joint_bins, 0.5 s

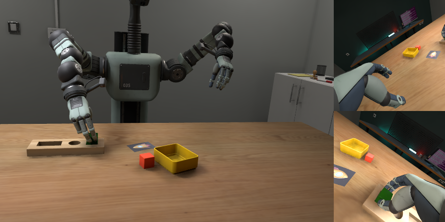R joints 120 20 38 61 24 -24 -21, 700 -173 43, 1 31 -95, 100 -1 0, 25, tips 14 20 105, 20 57 105, 5 57 105, -9 36 47. L joints 163 45 28 105 34 -17 -20, 542 248 169, 12 -33 -94, -99 -5 -11, 60, tips 13 -3 105, 20 -75 105, 6 -75 106, -8 -34 55. Torso joints 549. Camera 1483 -137 332, -94 21 -26, 21 98 6

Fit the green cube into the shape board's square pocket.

125 128 128 128 126 131 128 32 128 128 128 128 128 128 128 128 128 128 128 128 128 128 128 128 128 128 128 189 128 128 128 128 128 128 128 128 128 128 128 128 128
